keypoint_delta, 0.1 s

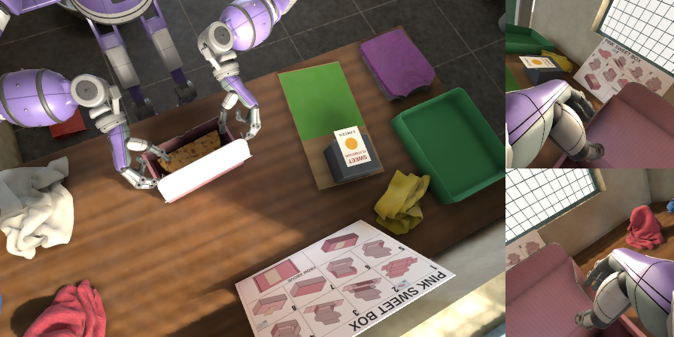R -165 669 182, 82 52 -22, -30 6 -95, 43, tips 15 17 125, 24 74 125, 6 77 125, -10 40 66. L 11 668 283, -25 53 -81, -97 -6 25, 45, tips 15 -17 124, 24 -76 125, 6 -77 126, -10 -40 66. Base. Camera 843, 8 96 27, 100 -8 0

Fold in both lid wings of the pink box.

R459487474499499529510501517t500498500i500503500m500502500r500500500 L530487521477501516482504501t500500500i500499500m500499500r500500500 B500500500
